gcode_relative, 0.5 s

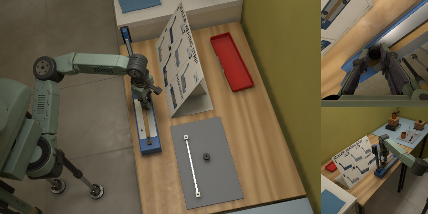R 533 366 89, 0 0 -100, -31 -95 0, 24. Base. Camera 891 -338 1351, -20 46 -86, 97 21 -12

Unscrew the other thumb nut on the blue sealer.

G91 G1 X0.6 Y-0.4 Z0.1 A0.0 B0.0 C53.5 S0.0
